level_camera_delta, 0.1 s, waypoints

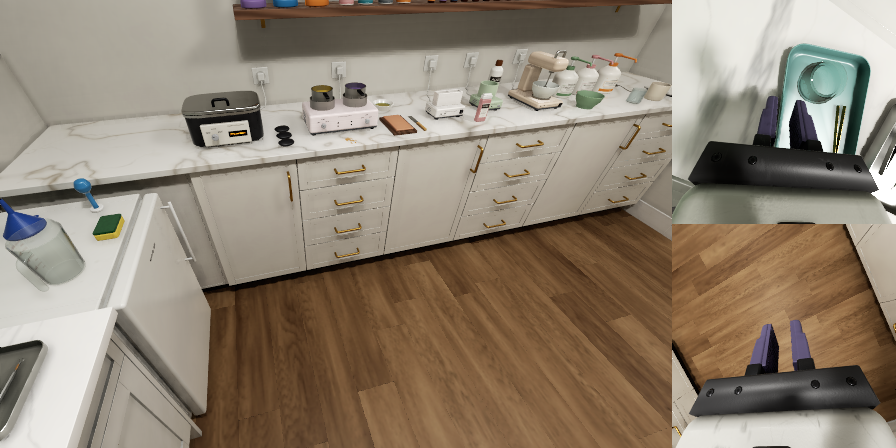R 781 521 160, 59 80 -3, -4 0 -100, 19. L -874 576 139, -37 78 51, 82 0 58, 19. Base. Camera 646, 0 65 76, 100 0 0

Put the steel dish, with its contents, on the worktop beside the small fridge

R500500500500500501500 L509435483500500500500 B500500499
